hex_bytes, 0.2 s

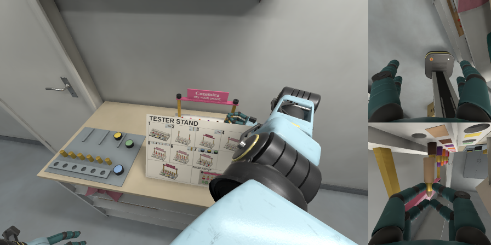R 234 519 557, -83 1 55, -55 -2 -83, 9, tips 19 -13 131, 19 12 131, -19 8 129, -19 -7 129. L -351 546 13, 0 100 0, 64 0 77, 112, tips 19 66 131, 19 -66 131, -19 -66 131, -19 66 131. Base. Head -50 45. Camera 665, 0 70 71, 100 0 0

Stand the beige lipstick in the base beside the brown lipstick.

86F7B780188F81A7D6FFF800800800800800800800800800800800800800800800800800800000800800800800800800800800800800800800800800800800800
